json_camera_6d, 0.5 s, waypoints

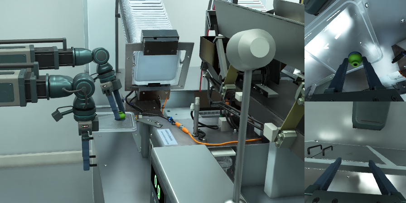R -205 179 1317, -2 95 32, -19 -32 93, 80. L -127 49 1667, 30 93 20, 33 -30 90, 40. Camera 610, 2 -95 -32
{"right": {"position": [-0.205, 0.179, 1.317], "rotation": [-0.982, 0.038, -0.184, -0.187, -0.317, 0.930], "gripper": 0.080}, "left": {"position": [-0.127, 0.049, 1.667], "rotation": [-0.895, 0.205, 0.397, 0.329, -0.298, 0.896], "gripper": 0.040}}

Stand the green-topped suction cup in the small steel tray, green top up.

{"right": {"position": [-0.205, 0.141, 1.304], "rotation": [-0.982, 0.039, -0.184, -0.187, -0.317, 0.930], "gripper": 0.080}, "left": {"position": [-0.126, 0.010, 1.654], "rotation": [-0.895, 0.204, 0.397, 0.329, -0.298, 0.896], "gripper": 0.033}}
